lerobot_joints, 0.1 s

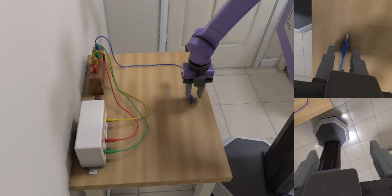R joints 170 50 47 113 2 -122 90, 360 -224 371, 0 0 -100, 0 -100 0, 94. L joints 147 -14 19 119 10 -30 131, 404 102 31, 0 0 -100, 98 21 0, 31. Torso joints 754. Base. Camera 458 742 693, 11 -66 -74, -99 -17 0
{"right_j1.pos": 169.8, "right_j2.pos": 49.7, "right_j3.pos": 47.2, "right_j4.pos": 112.7, "right_j5.pos": 2.0, "right_j6.pos": -122.4, "right_j7.pos": 90.1, "right_grip.pos": 100, "left_j1.pos": 147.2, "left_j2.pos": -14.3, "left_j3.pos": 19.0, "left_j4.pos": 118.9, "left_j5.pos": 10.3, "left_j6.pos": -29.8, "left_j7.pos": 130.8, "left_grip.pos": 33, "t1.pos": 753.5, "forward.pos": 0.0, "left.pos": 0.0, "turn_left.pos": 0.0}

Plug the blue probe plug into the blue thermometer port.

{"right_j1.pos": 169.8, "right_j2.pos": 49.7, "right_j3.pos": 47.2, "right_j4.pos": 112.7, "right_j5.pos": 2.0, "right_j6.pos": -122.4, "right_j7.pos": 90.1, "right_grip.pos": 100, "left_j1.pos": 146.6, "left_j2.pos": -14.6, "left_j3.pos": 18.7, "left_j4.pos": 118.5, "left_j5.pos": 10.5, "left_j6.pos": -29.5, "left_j7.pos": 131.0, "left_grip.pos": 33, "t1.pos": 753.5, "forward.pos": -0.1, "left.pos": 0.0, "turn_left.pos": 0.0}
